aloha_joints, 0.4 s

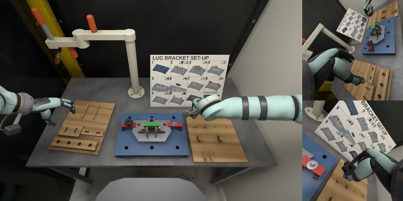R joints 61 59 -86 116 50 -80 120, 446 -198 142, 1 0 -100, 99 -12 1, 20, tips 13 17 105, 13 61 105, 5 37 53. L joints 29 105 -47 131 99 -33 7, 346 317 262, -1 -1 -100, -77 64 0, 60, tips 13 -3 104, 20 -75 105, 5 -76 105. Torso joints 365. Base. Head 0 50. Camera 82 1 690, 62 0 -78, 0 -100 0
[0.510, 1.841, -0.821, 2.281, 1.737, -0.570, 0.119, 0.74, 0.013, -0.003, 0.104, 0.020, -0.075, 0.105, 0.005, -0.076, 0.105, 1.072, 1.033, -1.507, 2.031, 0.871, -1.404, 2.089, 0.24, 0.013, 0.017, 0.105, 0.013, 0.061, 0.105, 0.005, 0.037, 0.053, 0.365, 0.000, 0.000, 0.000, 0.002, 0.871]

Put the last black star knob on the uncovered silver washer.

[0.511, 1.843, -0.821, 2.283, 1.735, -0.569, 0.121, 0.74, 0.013, -0.003, 0.104, 0.020, -0.076, 0.105, 0.005, -0.075, 0.105, 1.114, 0.910, -1.565, 2.034, 0.783, -1.246, 1.852, 0.06, 0.014, 0.038, 0.100, 0.016, 0.040, 0.099, 0.005, 0.037, 0.053, 0.365, 0.000, 0.000, 0.000, 0.001, 0.871]
